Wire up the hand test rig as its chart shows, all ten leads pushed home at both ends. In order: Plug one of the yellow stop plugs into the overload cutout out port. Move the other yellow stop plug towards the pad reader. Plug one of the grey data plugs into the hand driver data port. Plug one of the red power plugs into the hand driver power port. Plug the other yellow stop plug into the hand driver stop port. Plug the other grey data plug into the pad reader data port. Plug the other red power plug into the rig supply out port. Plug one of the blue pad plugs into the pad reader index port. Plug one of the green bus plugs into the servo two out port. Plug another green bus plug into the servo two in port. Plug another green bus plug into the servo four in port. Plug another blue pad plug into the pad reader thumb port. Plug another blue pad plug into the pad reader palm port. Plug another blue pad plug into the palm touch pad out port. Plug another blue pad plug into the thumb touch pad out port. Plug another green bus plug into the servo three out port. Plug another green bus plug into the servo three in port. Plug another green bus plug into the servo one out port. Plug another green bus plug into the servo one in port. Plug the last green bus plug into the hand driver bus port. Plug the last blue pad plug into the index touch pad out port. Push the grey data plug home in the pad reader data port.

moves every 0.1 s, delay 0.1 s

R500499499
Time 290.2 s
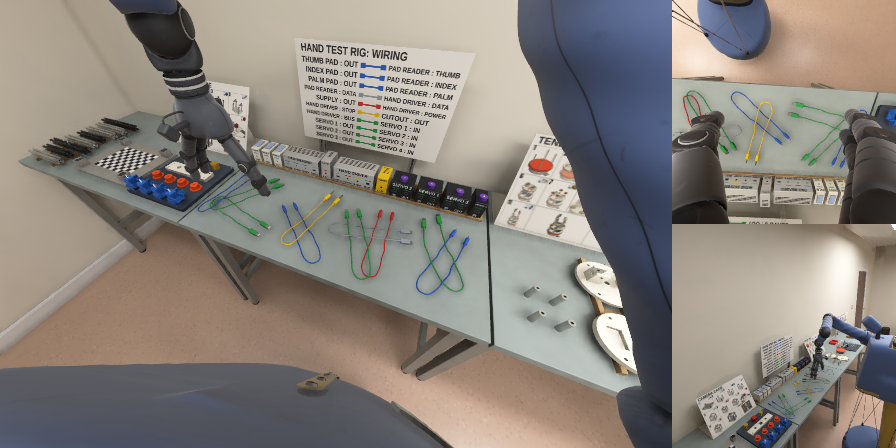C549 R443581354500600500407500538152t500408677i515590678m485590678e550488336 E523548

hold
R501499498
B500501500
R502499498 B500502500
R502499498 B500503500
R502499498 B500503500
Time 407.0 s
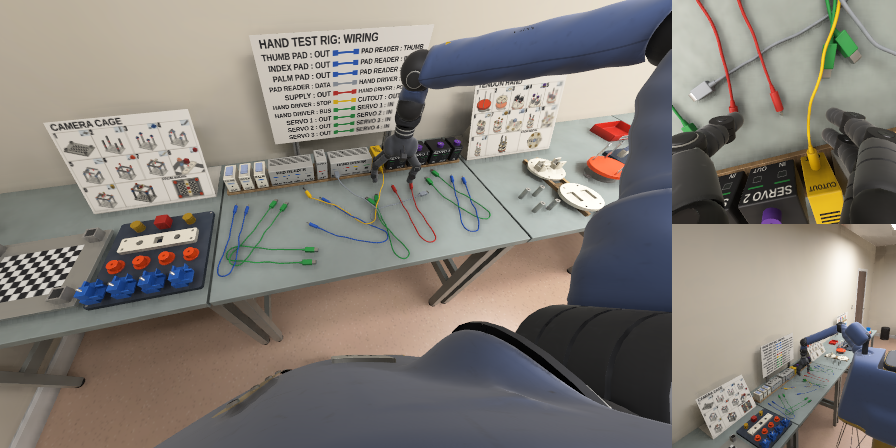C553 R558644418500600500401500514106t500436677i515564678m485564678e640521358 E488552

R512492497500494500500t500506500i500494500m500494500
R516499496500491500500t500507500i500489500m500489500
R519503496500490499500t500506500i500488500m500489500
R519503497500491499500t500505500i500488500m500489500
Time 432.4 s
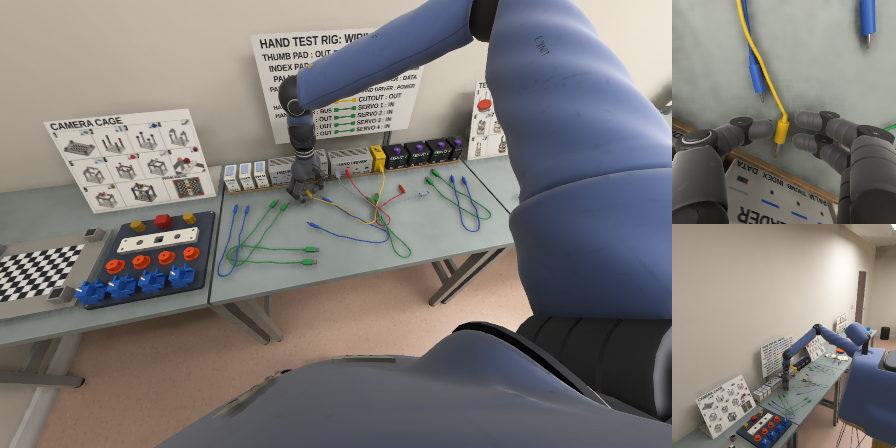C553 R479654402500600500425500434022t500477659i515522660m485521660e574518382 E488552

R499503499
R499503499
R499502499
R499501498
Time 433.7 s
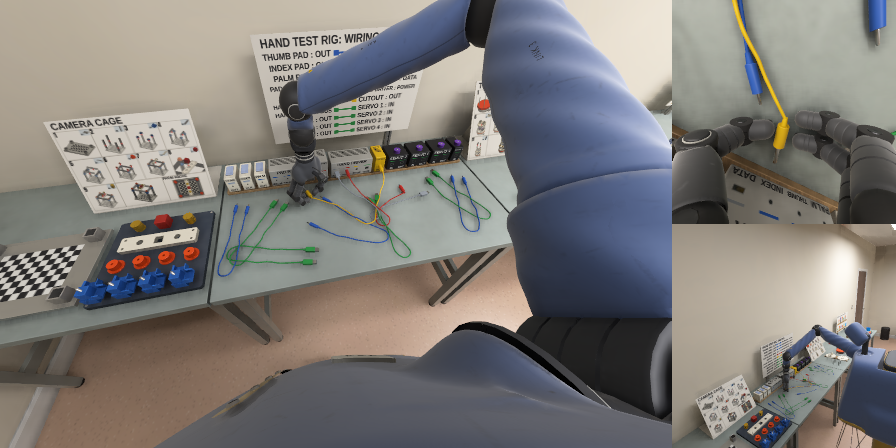C553 R479656402500600501425500434022t500477659i515522660m485521660e574520383 E488552

hold
hold
Rt500505500i500495500m500495500
hold
Ri500495500m500495500
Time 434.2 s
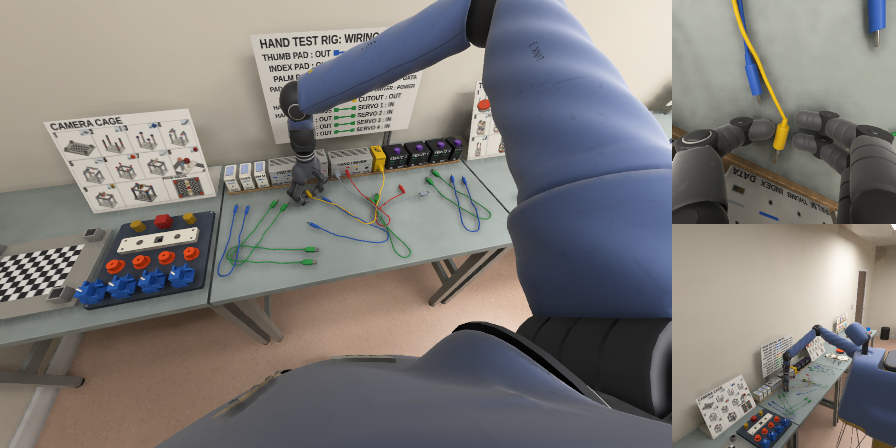C553 R479656402500600501425500434020t500478659i515521660m485520660e574520383 E488552

Rt500503500i500495500m500495500
Rt500503500i500495500m500495500
R499500499t500503500i500495500m500495500
Rt500500499i500500499m500499500
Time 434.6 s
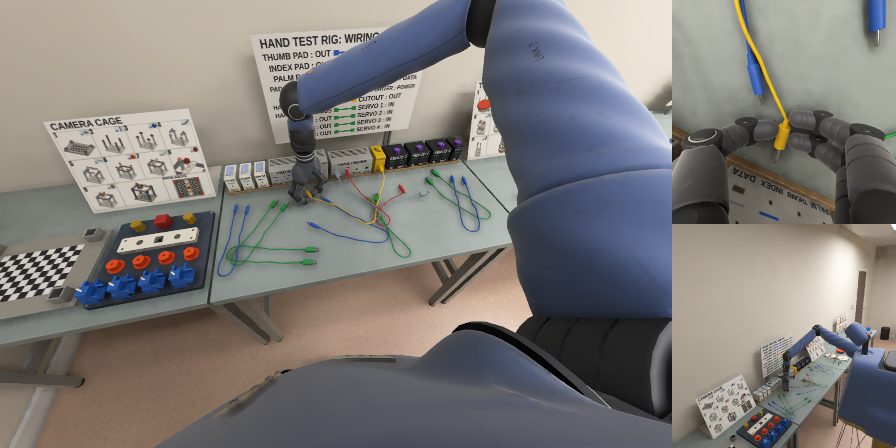C553 R479656402500600501425500434009t500483659i515514660m485514660e574520383 E488552

Rt500502498i500499499m500498499
Rt500504497i500497498m500497498
R500499499t500505497i500496498m500496498
Rt500506497i500495498m500495498
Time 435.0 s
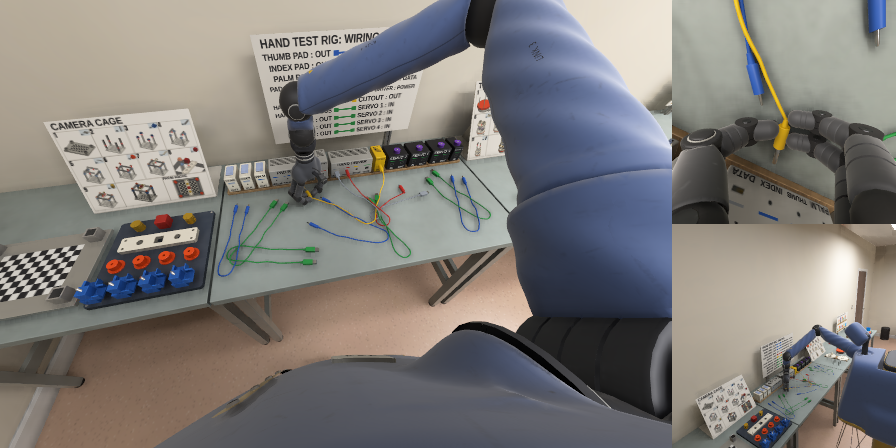C553 R479656402500600501425500434008t500483658i515514660m485513660e574520383 E488552

R499500499
hold
hold
hold
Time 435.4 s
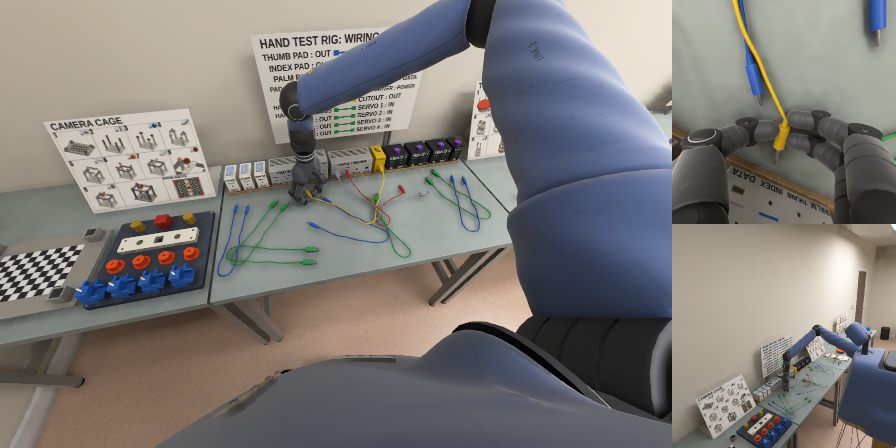C553 R479656402499600501425500434007t500483658i515513659m485513660e574520383 E488552

hold
hold
hold
hold
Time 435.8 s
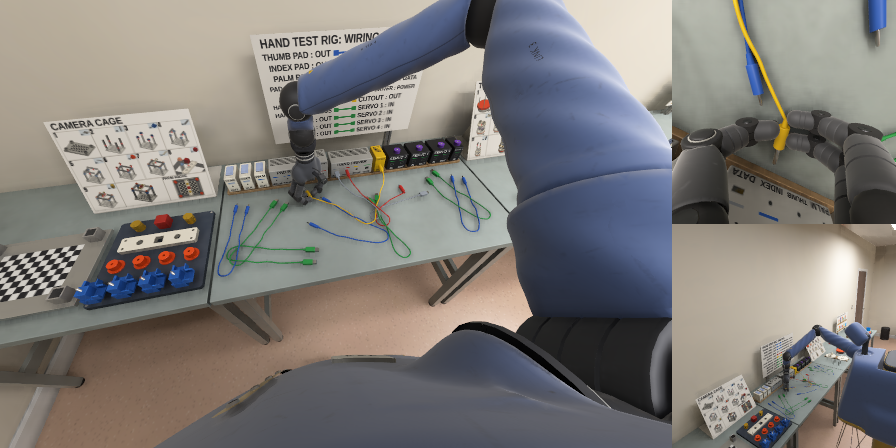C553 R479656402499600501425500434007t500483658i515513659m485513660e574520383 E488552

hold
hold
hold
hold
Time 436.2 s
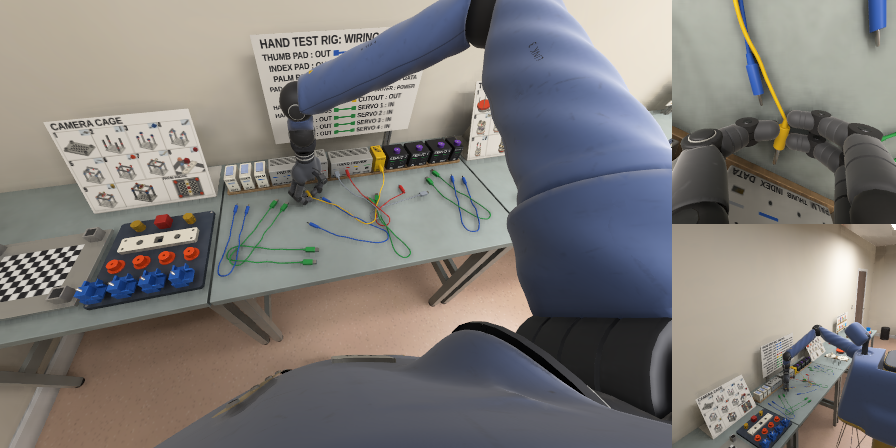C553 R479656402499600501425500434007t500483658i515513659m485513660e574520383 E488552

R500497498
R500494498t500508496i500494497m500493497
R500489499t500509496i500493497
R499484500t500506497i500495498m500494497
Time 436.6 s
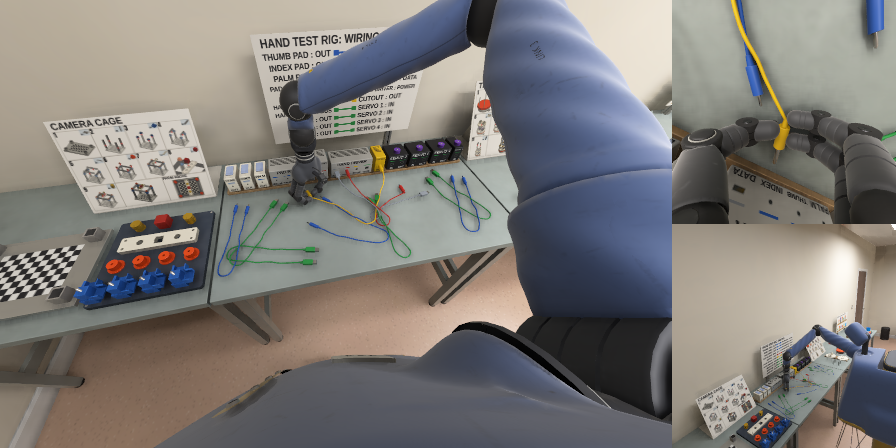C553 R479656401500600501425500434007t500484658i515513659m485513660e575520383 E488552

R499478500t500506497
R500475499
R504475498499501500500e506486495
R508477498499502500500
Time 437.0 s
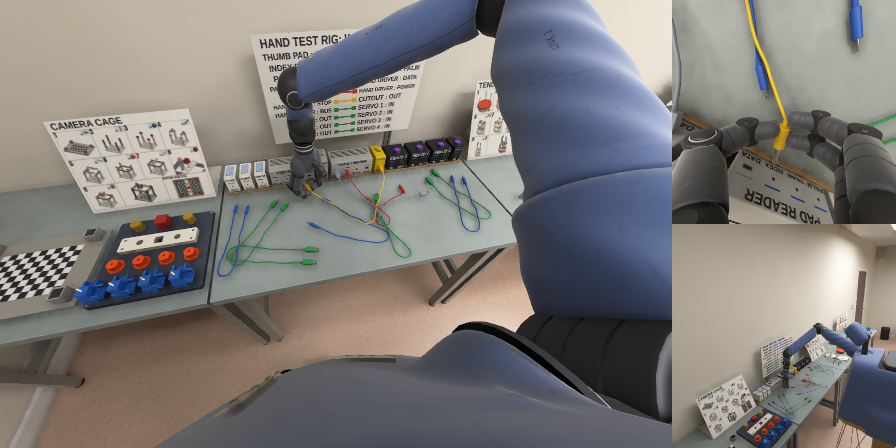C553 R479646402499600501424500434006t500484658i515513660m485513660e577513381 E488552

R516481497499503501500
R523486495499504502500
R527489495499505503500
R527490495498505503500
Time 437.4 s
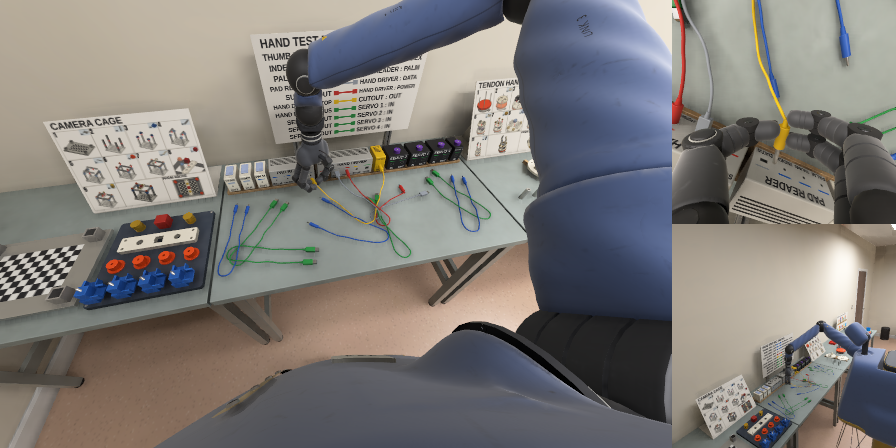C553 R486639401497600500422498438006t500484658i515513660m485513660e586511378 E488552

R527491495498504503500e536500490
R527492495499505502500
R528494497499505502500
R529496500498505503500
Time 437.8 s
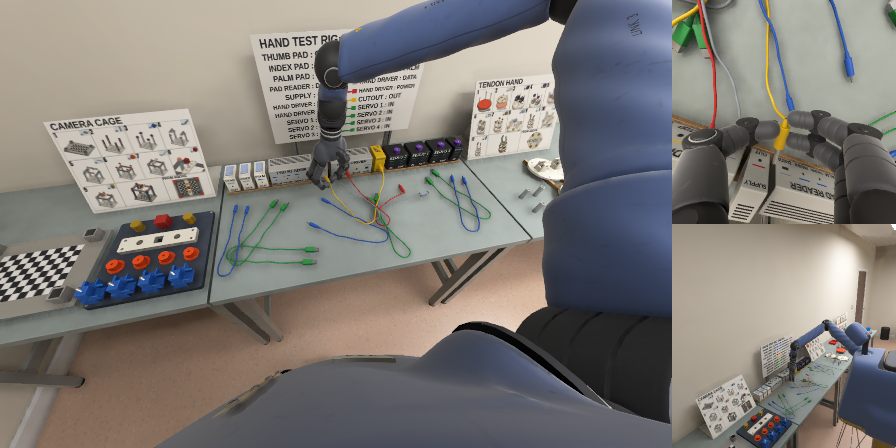C553 R500636399492600498417493445006t500484658i515513660m485513660e606511373 E488552

R530499503498505503500
R530502505499505503500e533508488
R529503505499505502500
R527504505499505502500
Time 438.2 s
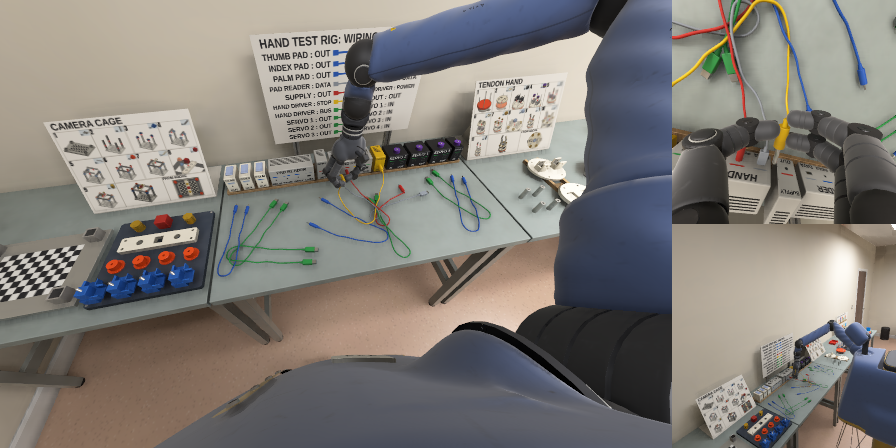C553 R511636400488599497414488451006t500484658i515513660m485513660e618514368 E488552

R525508508499505503500
R523511511499505503500
R520514512499505503500
R517516512499505502500
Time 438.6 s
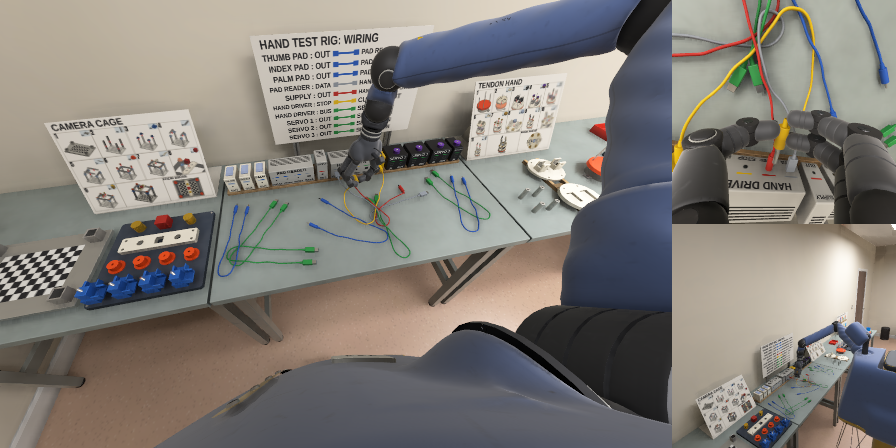C553 R523640405483598496411483458006t500484658i515513660m485513660e630519364 E488552

R510516515500503501500e505511499
R502513517500501501500
R499508515
R498503512
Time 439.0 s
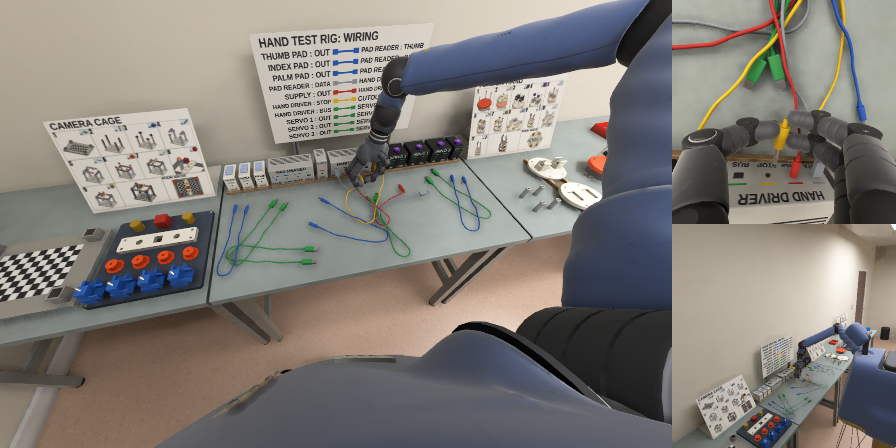C553 R527646411480598495410480462006t500484658i515513660m485513660e632523363 E488552

R498500508
R498498504501501500500
hold
hold
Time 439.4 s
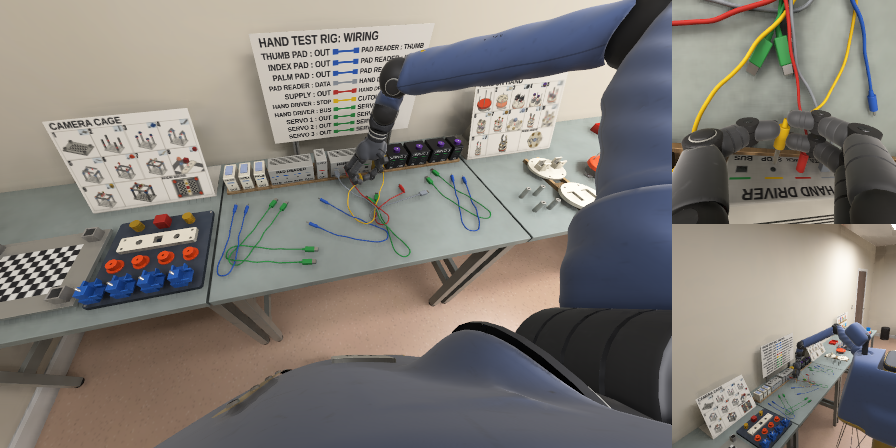C553 R527648416480598495409480463006t500484658i515513660m485513660e631524365 E488552

hold
hold
hold
hold
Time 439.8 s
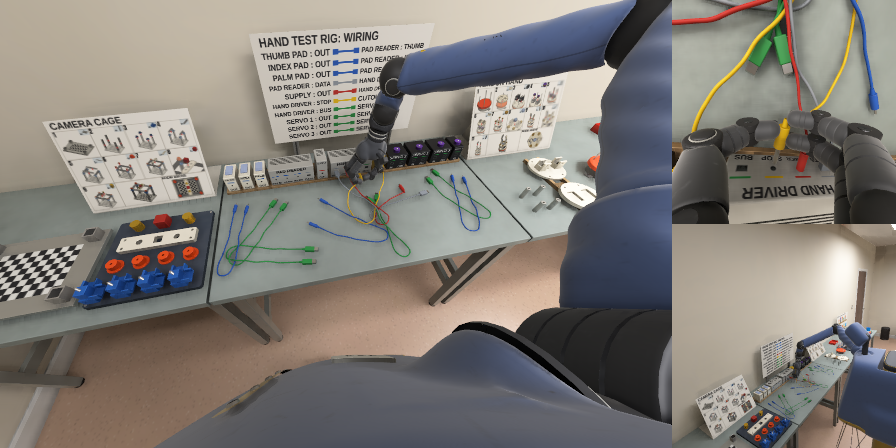C553 R527647416480598496409480463006t500484658i515513660m485513660e631524365 E488552

hold
hold
hold
hold
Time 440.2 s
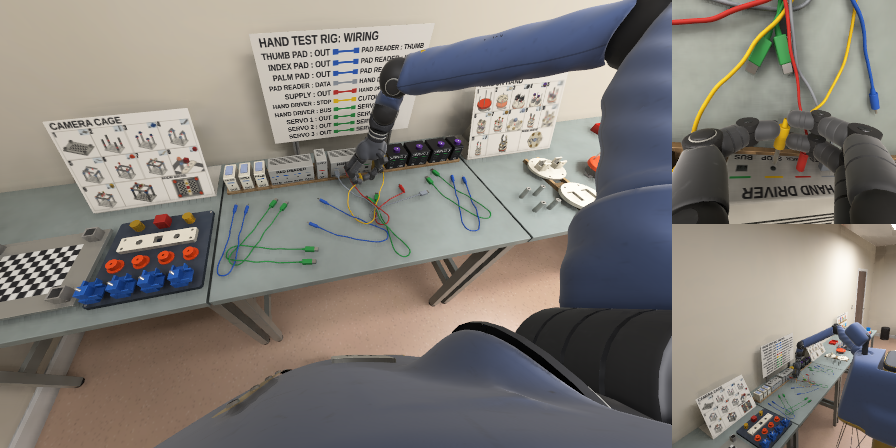C553 R527647416480598496409480463006t500484658i515513660m485513660e631524365 E488552

hold
hold
hold
hold
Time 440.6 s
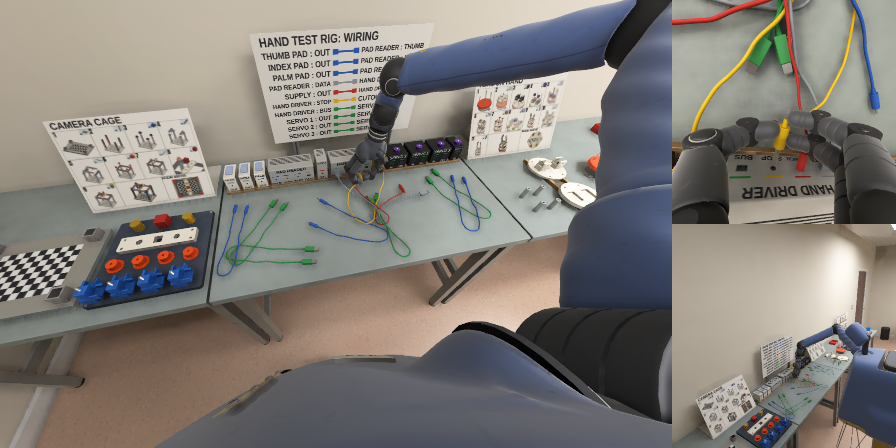C553 R527647416480598496409480463006t500484658i515513660m485513660e631524365 E488552

hold
hold
hold
hold
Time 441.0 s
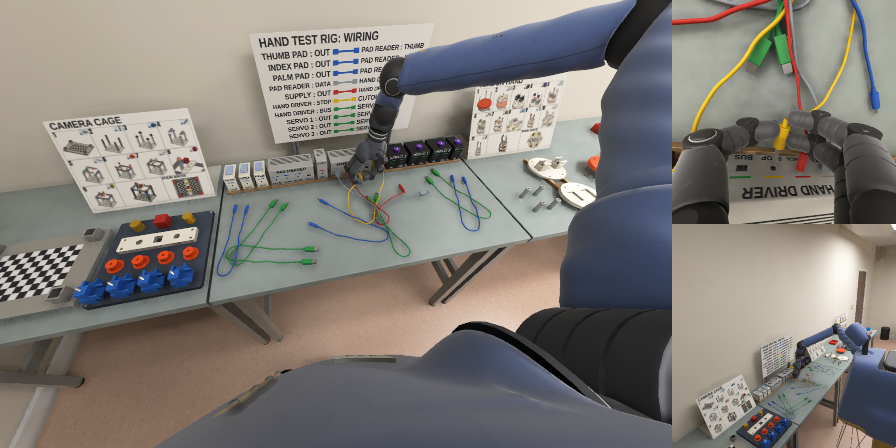C553 R527647416480598496409480463006t500484658i515513660m485513660e631524365 E488552

hold
hold
hold
hold
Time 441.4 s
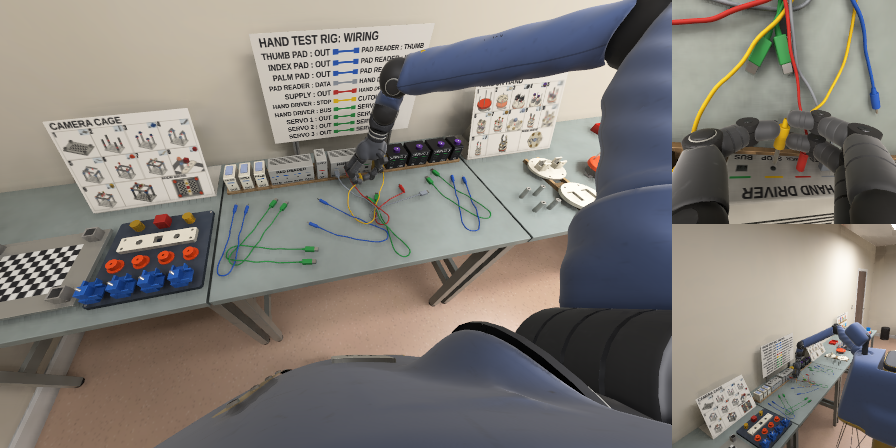C553 R527647416480598496409480463006t500484658i515513660m485513660e631524365 E488552

R499498500
R499498501
R499499502
R499499502
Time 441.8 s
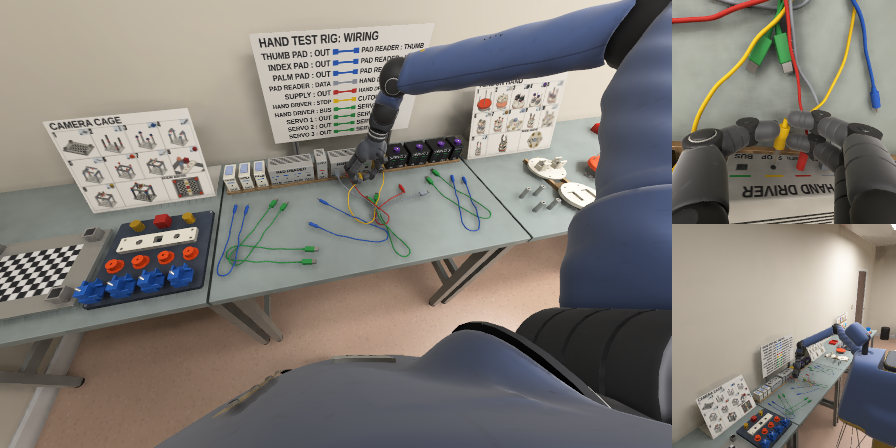C553 R527647416480598496409480463006t500484658i515513660m485513660e630524365 E488552

R499499502
hold
R498498500
R498498500
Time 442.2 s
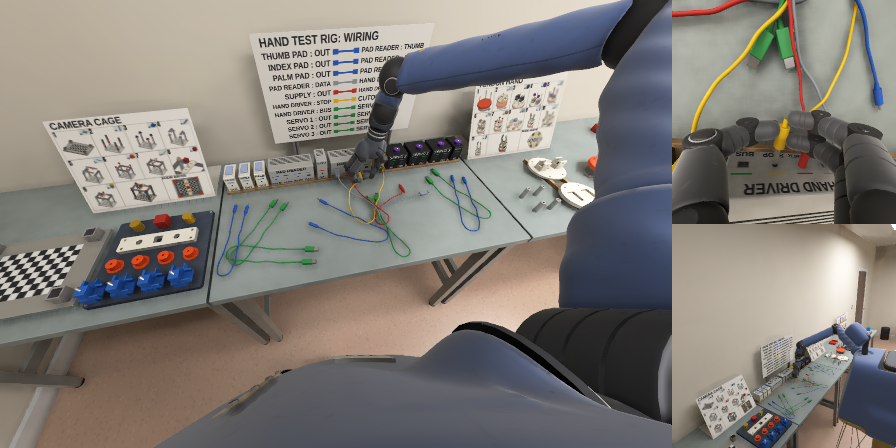C553 R527648417480598496409480463006t500484658i515513660m485513660e630524365 E488552

R499498501
hold
R499498500
R499498500
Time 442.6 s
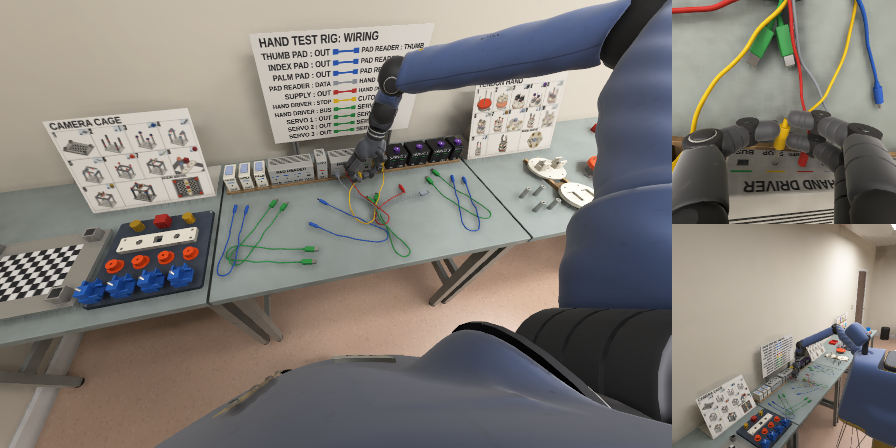C553 R527647418480598496409480463006t500484658i515513660m485513660e629524365 E488552

R499498500
R499498500
R499499501
R498499502
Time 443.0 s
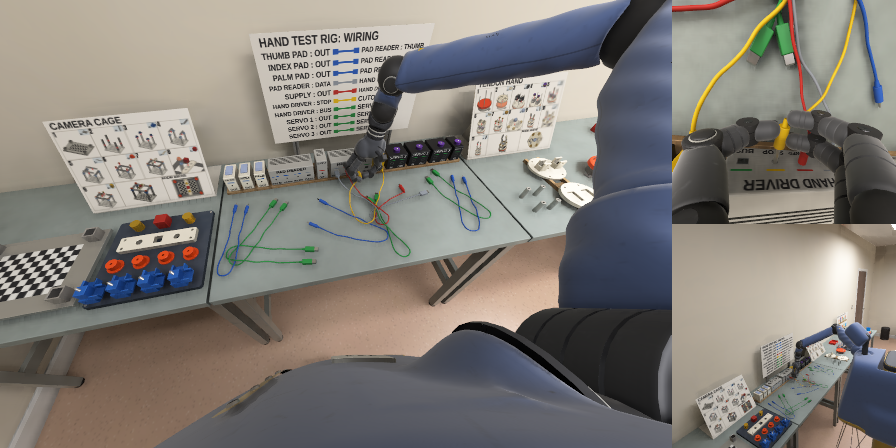C553 R526647418480598496409480463006t500484658i515513660m485513660e629524366 E488552

R498498503
R498498503
R498498503
R498499503e497499502
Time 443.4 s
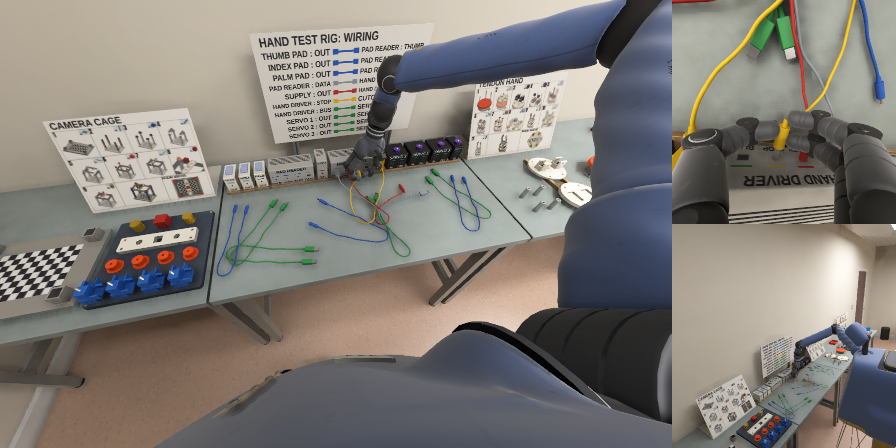C553 R526647420480598496409480463006t500484658i515513660m485513660e628524366 E488552

R499499504
R499498504t500507496i500494497m500493497
R498498505t500508496i500493497
R498498505t500509495i500492496m500492496
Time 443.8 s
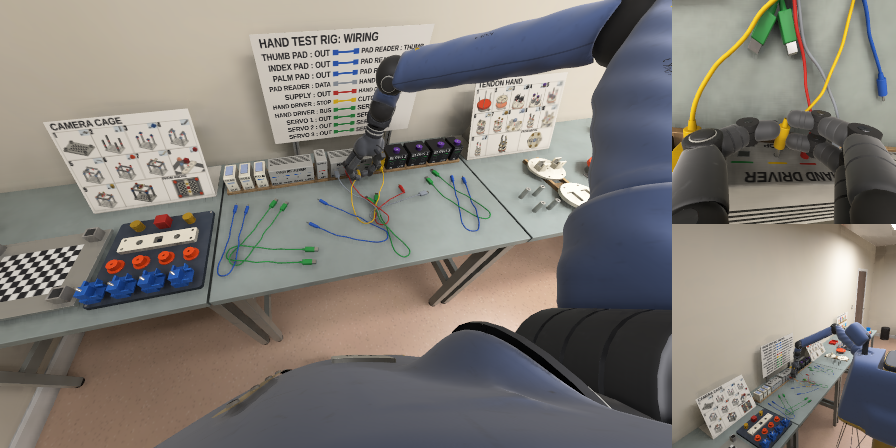C553 R526648422480598496409480463006t500484658i515513660m485513660e627524367 E488552

R498498504
R499498498
hold
hold
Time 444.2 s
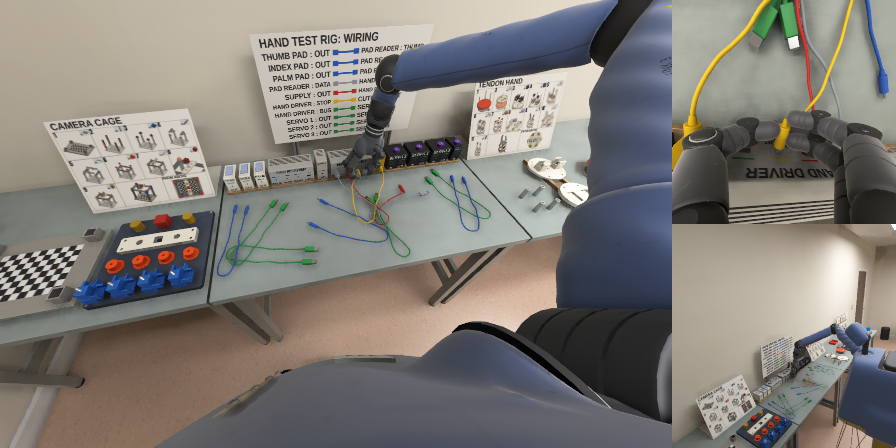C553 R525648423480598496409480463006t500484658i515512660m485513660e626524367 E488552

hold
hold
hold
Rt500511494i500490495m500490495
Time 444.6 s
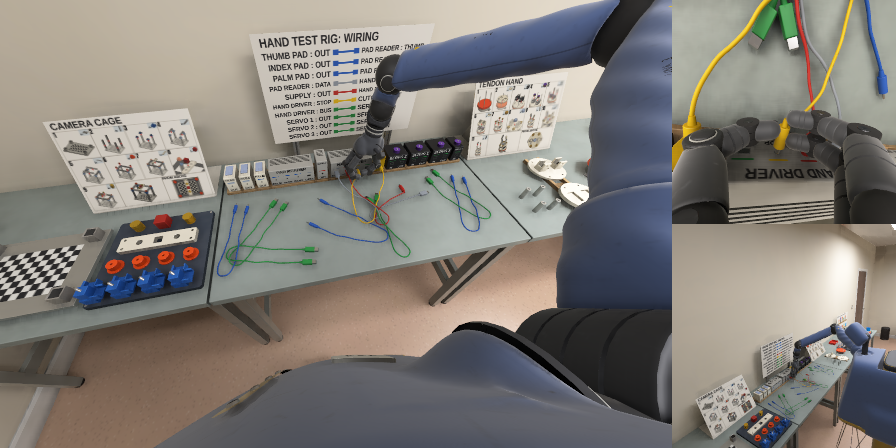C553 R525648422480598496409480463006t500484658i515512660m485513660e626524367 E488552

R499498499t500512493m500489494
R499498500t500513493
R498498501t500511495i500491496m500491496
R498498502t500509495i500492496m500492496
Rt500511494i500491495m500490495
R498499503t500512493i500489494m500489494
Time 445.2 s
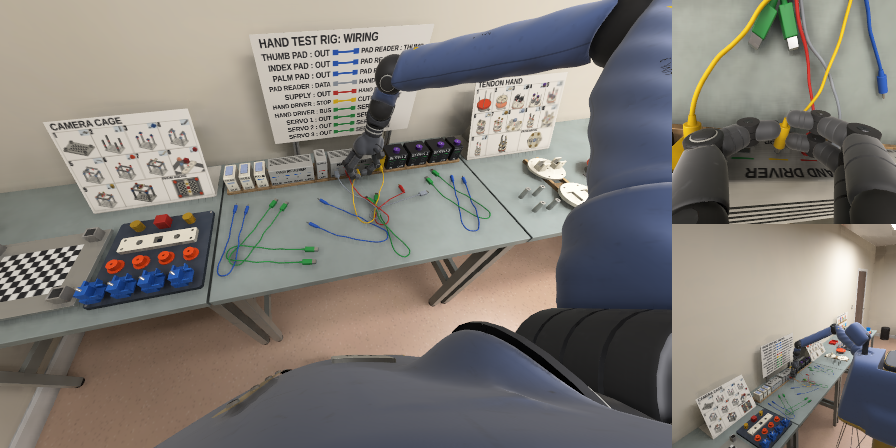C553 R525648423480598496409480463005t500484658i515512660m485513660e626524368 E488552

Rt500513493
R498498504
R498498504m500488494
R498498504
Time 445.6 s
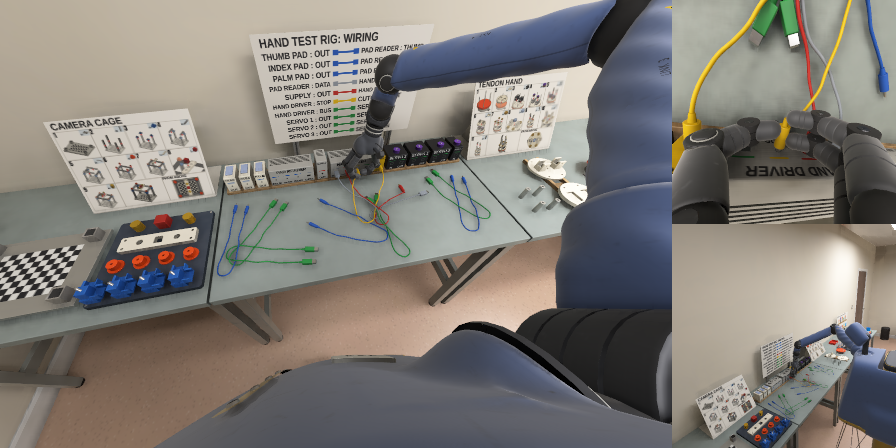C553 R525648424480598496409480463005t500485658i515512660m485513660e626524368 E488552

hold
R498499503
R498499503
R498498504
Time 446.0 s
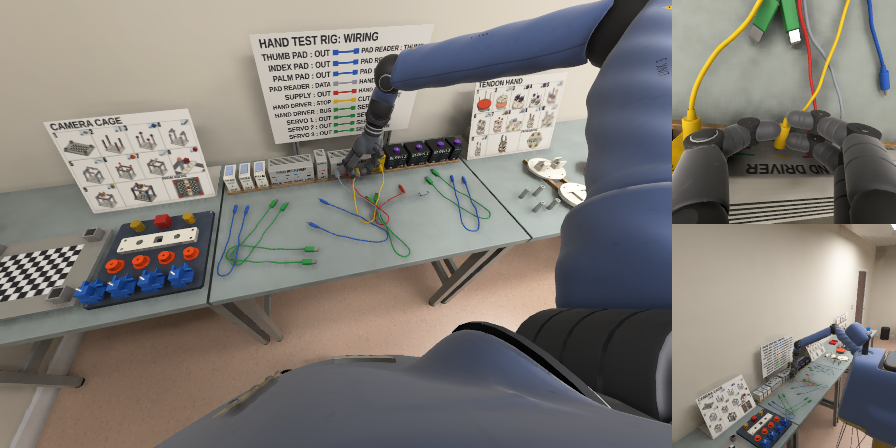C553 R525648425480598496409480463005t500485658i515512660m485513660e625524368 E488552

R498498504
R499499504
hold
hold
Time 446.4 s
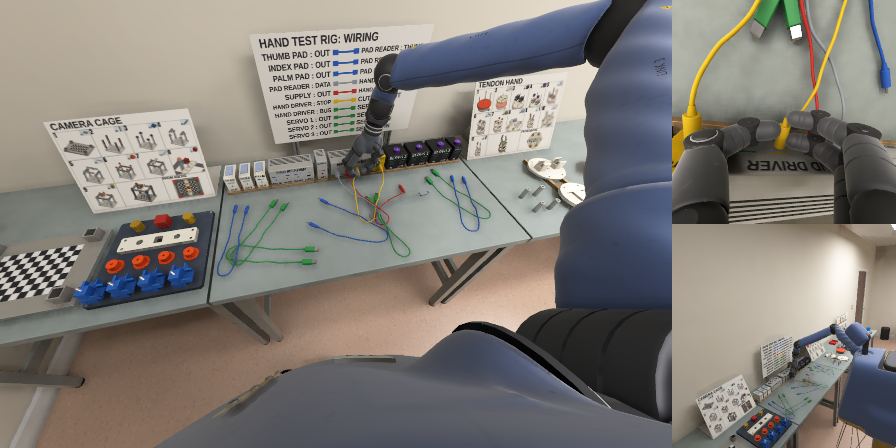C553 R525648426480598496409480463005t500485658i515512660m485513660e625524368 E488552

hold
hold
hold
hold
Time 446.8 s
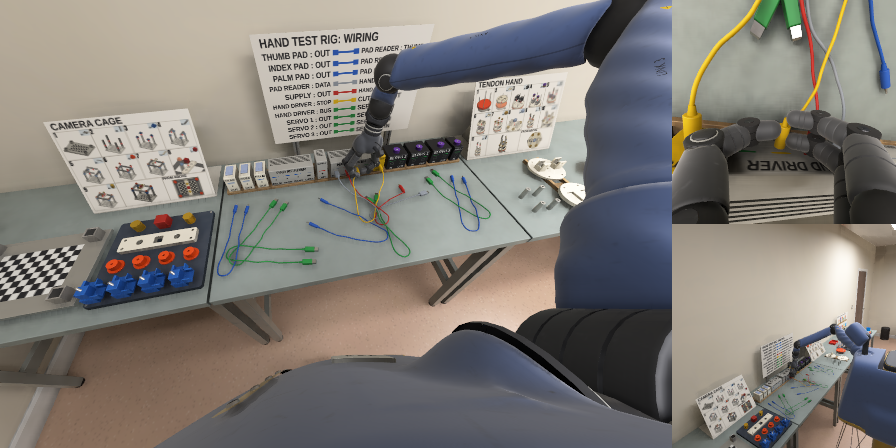C553 R525648426480598496409480463005t500485658i515512660m485513660e625524368 E488552

hold
hold
hold
R499498500
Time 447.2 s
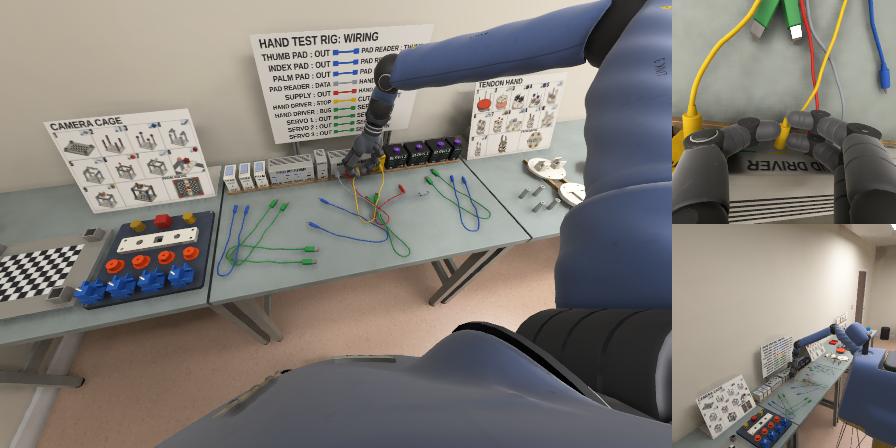C553 R525648426480598496409480463005t500485658i515512660m485513660e625524368 E488552

R499498499t500510494i500491495m500491495
Rt500501498i500501498m500500498
R499498498t500494500i500508500m500507499
Rt500492501i500509500m500509500
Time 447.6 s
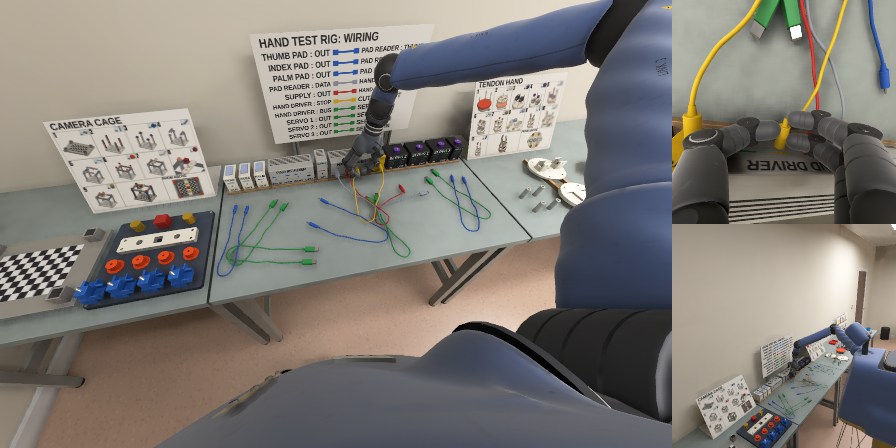C553 R525648425480598496409480463007t500484658i515514660m485514660e625524368 E488552

Rt500492502i500509501m500508501
R500495498t500496500i500504500m500504500
R501490498t500499500i500501500m500501500
R504482497t500501500
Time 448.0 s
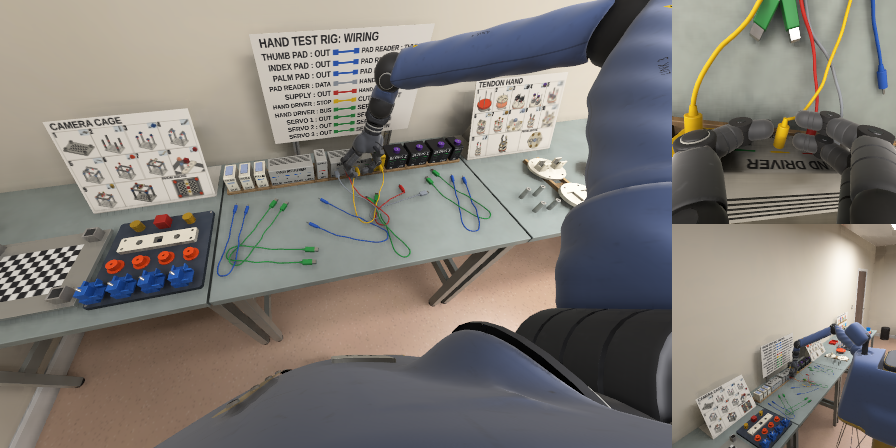C553 R525646425480598496409480463023t500476659i515522660m485522660e625524368 E488552

R508477496500502500500t500501500
R514480494500507499500e513492490
R516487492499510498500
R510493494499507499500
